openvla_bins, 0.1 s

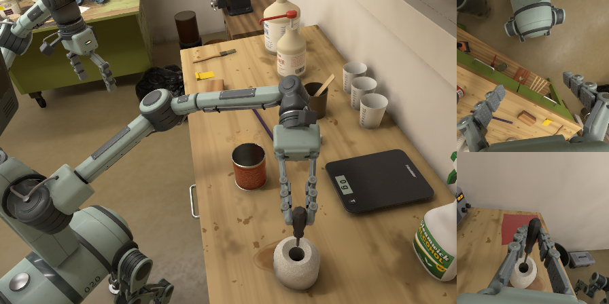R 121 104 603, -5 91 -42, -99 2 15, 22. L -365 -190 989, 12 71 69, -80 -34 49, 116. Camera 1591, -12 -71 -69

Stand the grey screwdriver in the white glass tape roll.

129 133 134 128 128 128 0 128 128 128 128 128 128 255
